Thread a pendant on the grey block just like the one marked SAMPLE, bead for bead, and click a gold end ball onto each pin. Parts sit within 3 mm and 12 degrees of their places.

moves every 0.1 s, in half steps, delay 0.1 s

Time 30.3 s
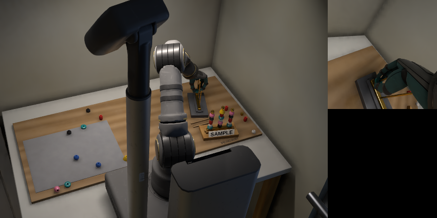C542 R541773587499600500587500549013t513526604i520551605m505552605e508681508

Rt500502500i500499500
R502498501t500501500i500499500m500499500
R500492500t500499500i500501500m500501500
R500474500i500502500
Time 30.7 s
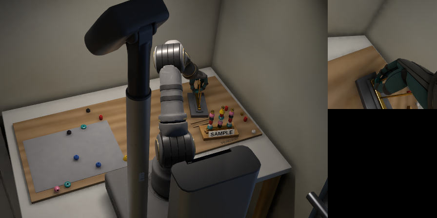C542 R541773587499600500587500549015t513525604i520552605m505553605e508681508

R501454498t500498500i500503500m500502500
R501424498t500498500i500503500m500503500
R503400500t500494500i500507500m500506500
R500386497t500491500i500510500m500510500
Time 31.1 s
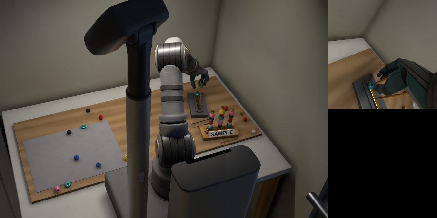C542 R541763587499600501587500549021t513522604i520556605m505556605e509677504

R495382490
R478396471500496500500
R458416448500492500500
R434452423498488499500
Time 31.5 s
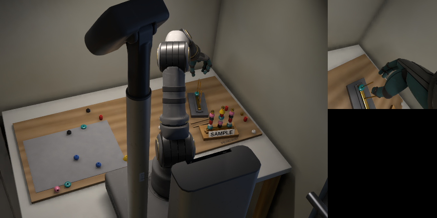C542 R539747584499600501586500551036t513515604i520564605m505564605e510670495

R420488408497486500500
R417528403497486500500
R420560406497484500500
R423582408497484500500
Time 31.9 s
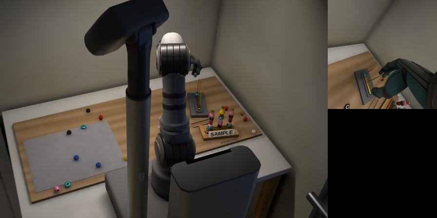C542 R527748570500600500582500557037t513515604i520564605m505564605e509664483

R423590411499484502500
R426594408499484502500
R427596406499484502500
R429596408497484500500
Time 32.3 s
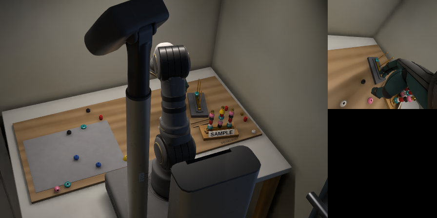C542 R515762556500600500577500564037t513515604i520564605m505564605e507663479

R429590413497484500500
R442578432499488502500
R459564452500490500500
R478542473
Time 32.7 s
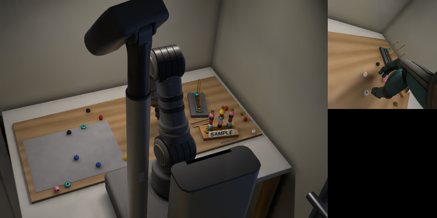C542 R506774545500600500572500569037t513515604i520564605m505564605e503664481

hold
R498510496
hold
hold
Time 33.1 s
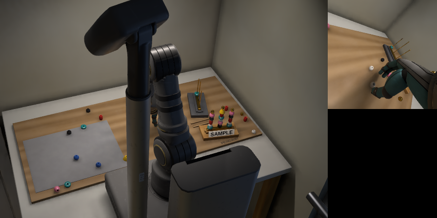C542 R505777543500600500571500570037t513515604i520564605m505564605e502665482

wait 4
R500498503
hold
hold
hold
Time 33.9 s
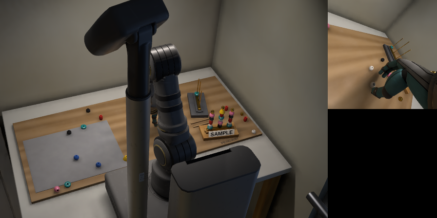C542 R505777543500600500571500570037t513515604i520564605m505564605e502665482

R501524498t500503500i500497500m500497500
R501544496t500509500i500492500m500492500
R500548494t500512500i500488500m500488500e480520538
R500536497t500511500i500488500m500488500e487516528
Rt500501500i500498500m500499500
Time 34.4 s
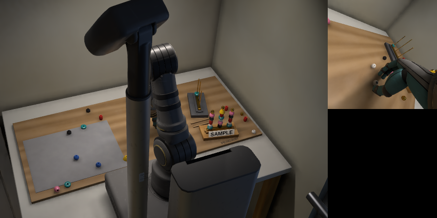C542 R505783542500600500571500570019t513523604i520555606m505555605e499667487

Rt501506499i500497499m500497499
Rt500503500i500497500m500497500
hold
Rt500501500i500499500m500499500
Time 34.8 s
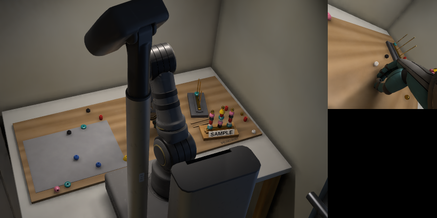C542 R505784542500600500571500570010t513528604i520551605m505551605e499668487

R502496501t500506498i499498499m500498499
R502480501t501511496i499496498m500496497
R508458506t501511496
R520432523500504500500i499495498
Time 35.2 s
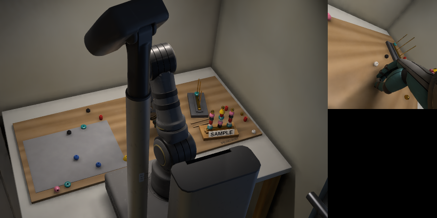C542 R505783542500600500571500570007t513530604i520550605m505550605e500667485

R536414541500508500500t501510497i499494498m499494498
R552408565499512502500
R567410581499514502500
R574414592500516500500i499494498m500495498
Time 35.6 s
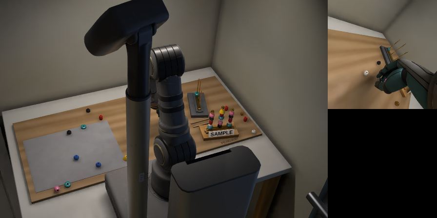C542 R510771549500600500574501567006t513530604i520549605m505549604e506664480

R577416597500516500500
R582418598500516500500
R582418598500516500500
R582420598500516500500
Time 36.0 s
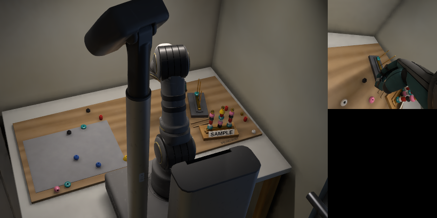C542 R522758563499600499580501560006t513530604i520549605m505549604e508665483

R580428600501516498500
R580452600501516498500
R579480599501516498500
R564508579
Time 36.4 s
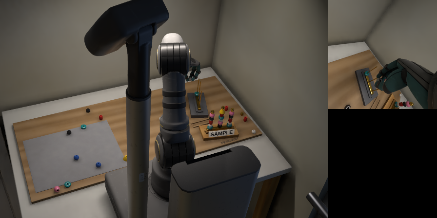C542 R534748578499600499585501553006t513530604i520549605m505549604e510669493

R544524556500508500500
R524524531
R511516515
hold
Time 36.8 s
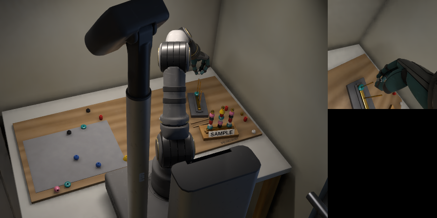C542 R541750587499600499587501549006t513530604i520549605m505549604e510673500

hold
hold
hold
hold
R494510498501500498500
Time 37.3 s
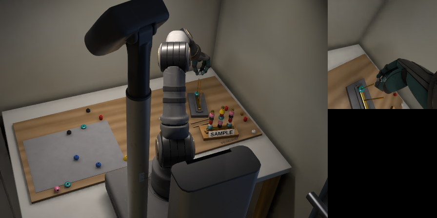C542 R541751587499600499587501549006t513530604i520549605m505549604e510674500

R491520495503500500500
R494524495
R501522496
R507516498
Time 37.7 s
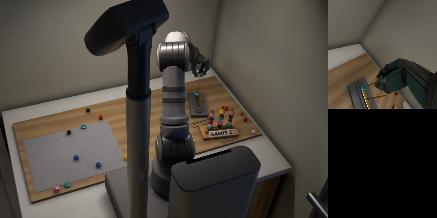C542 R540754586500600500587500549006t513530604i520549605m505549604e510674500

R511512499
R508512499
R506514500t500511496i499494498
R503528500
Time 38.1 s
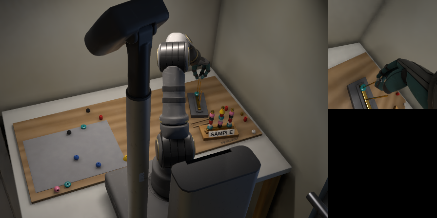C542 R542756586499600500587500549006t513530604i520549605m505549604e510674501

R502544501
R503562500
R501572498
R501572498
